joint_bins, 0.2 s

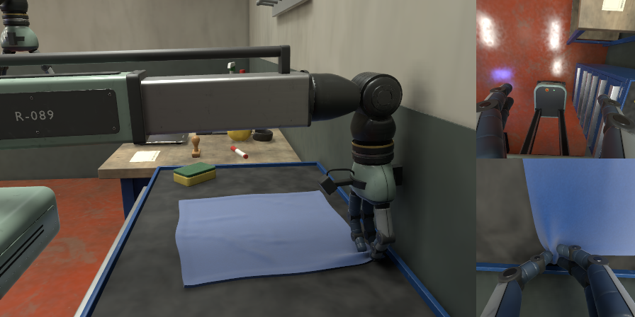R joints 86 91 198 0 -87 -92, 92 -805 19, 0 -7 -100, 99 11 -1, 6, tips 0 -14 146, 12 9 146, -12 9 148. L joints -22 111 226 0 -111 112, 610 -53 242, 0 0 -100, 0 -100 0, 126, tips 0 75 145, 12 -74 147, -12 -74 147. Torso joints 706. Camera -450 -571 335, 96 -4 -29, -4 -100 -2

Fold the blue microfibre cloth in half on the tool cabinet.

128 128 128 128 128 128 0 128 125 128 128 126 128 128 127 128 128 128 128 128 128 128 255 128 128 128 128 128 128 128 128 128 128
